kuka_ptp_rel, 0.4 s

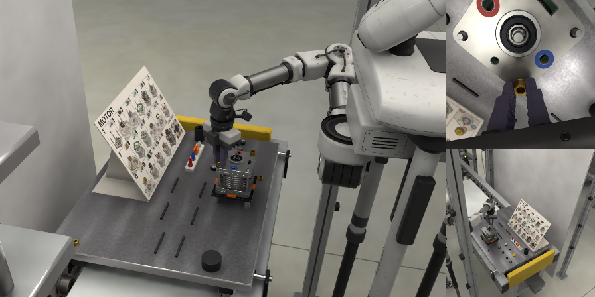R joints 96 110 -84 130 -72 81 163, 556 -167 158, 1 0 -100, -78 63 0, 14. Torso joints 684. Base. Camera 451 971 965, 7 -83 -56, -99 -11 3

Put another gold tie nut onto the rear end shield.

PTP_REL {A1 -0.41, A2 0.23, A3 -0.10, A4 -0.07, A5 0.03, A6 0.14, A7 0.38}
GRIP(25.2)
